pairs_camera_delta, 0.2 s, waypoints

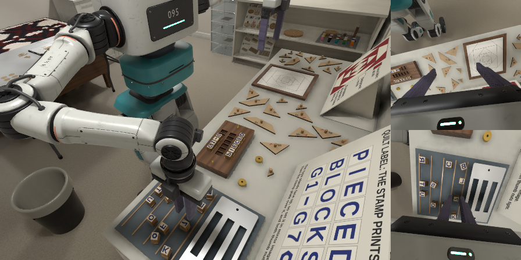R -26 205 561, 4 74 68, 82 36 -44, 24. L 299 -359 896, 4 74 67, 63 -54 56, 128. Base. Camera 1387, -4 -74 -67

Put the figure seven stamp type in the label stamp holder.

R: position x=-3 y=+10 z=-4 rotation rx=-0.2 ry=+0.0 rz=+0.1 | L: position x=+0 y=+0 z=+0
